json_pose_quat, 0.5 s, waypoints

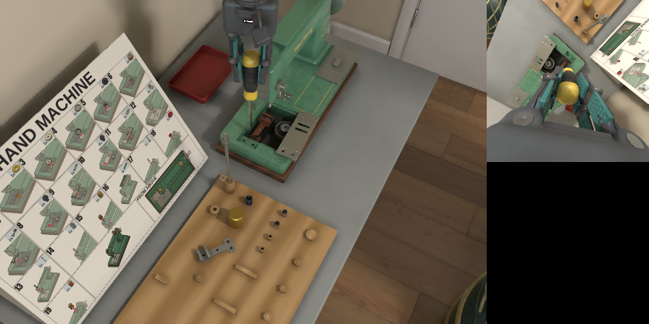R 903 7 230, 0 0 -100, 98 17 0, 28. Base. Camera 727 605 840, 17 -54 -82, -96 -29 -1
{"arm": {"position": [0.903, 0.007, 0.230], "rotation": [0.001, 0.642, 0.766, 0.001], "gripper": 0.028}, "base": [0.000, 0.000, 0.000]}

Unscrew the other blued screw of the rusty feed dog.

{"arm": {"position": [0.903, 0.007, 0.236], "rotation": [-0.004, 0.522, 0.853, 0.001], "gripper": 0.000}, "base": [0.000, 0.000, -0.001]}
